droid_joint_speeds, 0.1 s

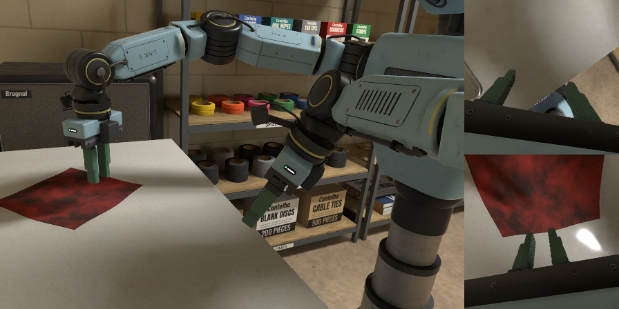R joints 101 28 -121 54 -66 76 -115, 594 -293 73, -1 0 -100, -70 -71 1, 22. L joints 93 23 -97 124 -115 68 -118, 371 -30 99, 33 -34 -88, -71 -71 1, 81. Torso joints 311. Camera 643 407 370, -42 -84 -34, -90 42 6

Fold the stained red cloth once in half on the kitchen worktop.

[-0.03, -0.04, 0.01, -0.07, 0.01, 0.01, -0.02, 0.80, -0.01, 0.00, -0.02, 0.00, -0.03, -0.01, 0.01, 0.26, 0.000]
